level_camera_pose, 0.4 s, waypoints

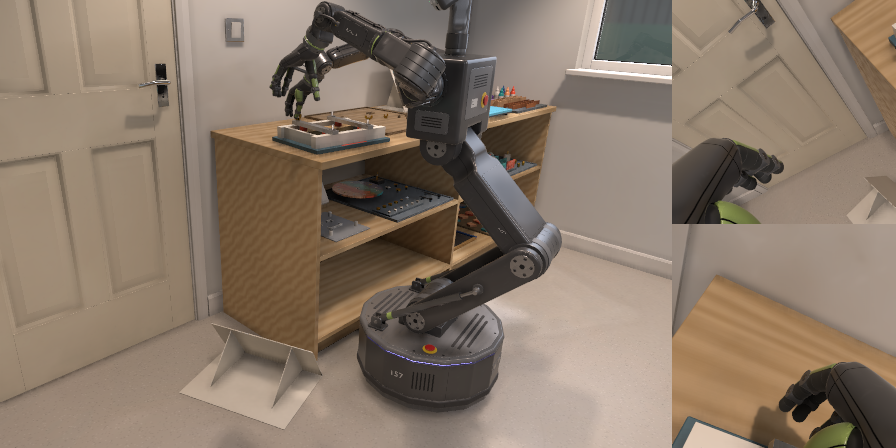R -140 338 1922, -12 99 -8, -55 0 83, 36, tips 15 38 123, 21 89 125, 4 89 125, -13 58 122, -28 92 108. L -93 197 1436, 0 100 0, 83 0 -55, 96, tips 15 12 123, 21 -106 124, 4 -106 125, -13 -107 122, -28 -104 102. Base. Camera 1254, 1 37 93, 100 -3 0
R465584731488599492445500583036t500500500i500500500m500500500r500500500l500500500 L477549609500600500583500445096t500500500i500500500m500500500r500500500l500500500 B500500500

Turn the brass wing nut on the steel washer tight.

R465585731488599492446500584020t506523491r502484492l501501500
